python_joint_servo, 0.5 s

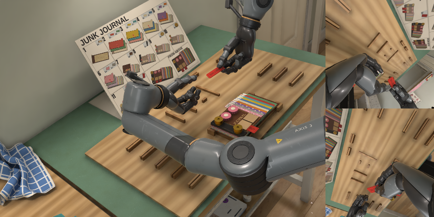R joints 79 70 -77 102 -69 53 -24, 556 -27 956, 35 87 -35, -18 -30 -94, 0, tips 17 39 123, 24 53 125, 6 53 124, -14 43 56. L joints 56 50 -52 59 -49 86 -100, 597 88 950, -33 -94 7, -6 10 99, 31, tips 16 -23 123, 26 -71 125, 6 -71 124, -13 -40 67. Torso joints 559. Base. Camera 117 865 1581, 49 -63 -61, -84 -52 -14
right.servo_j([1.377, 1.216, -1.351, 1.779, -1.204, 0.921, -0.417])
right.gripper.move(0.000)
right.move_thumb(0.017, 0.039, 0.123)
right.move_index(0.024, 0.053, 0.125)
right.move_middle(0.006, 0.053, 0.124)
right.move_ring(-0.014, 0.043, 0.056)
left.servo_j([0.979, 0.866, -0.913, 1.034, -0.852, 1.505, -1.750])
left.gripper.move(0.031)
left.move_thumb(0.016, -0.023, 0.123)
left.move_index(0.026, -0.071, 0.125)
left.move_middle(0.006, -0.071, 0.124)
left.move_ring(-0.013, -0.040, 0.067)
torso.move(0.559)
base.move(0.000, 0.000, 0.000)

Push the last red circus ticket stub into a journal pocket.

right.servo_j([1.521, 1.213, -1.441, 1.925, -1.435, 0.907, 0.213])
right.move_thumb(0.018, 0.046, 0.121)
right.move_index(0.024, 0.049, 0.123)
right.move_middle(0.006, 0.050, 0.123)
right.move_ring(-0.013, 0.043, 0.056)
left.servo_j([1.065, 0.911, -0.928, 0.914, -0.932, 1.641, -2.005])
left.gripper.move(0.045)
left.move_thumb(0.017, -0.015, 0.123)
left.move_index(0.027, -0.079, 0.125)
left.move_middle(0.006, -0.079, 0.125)
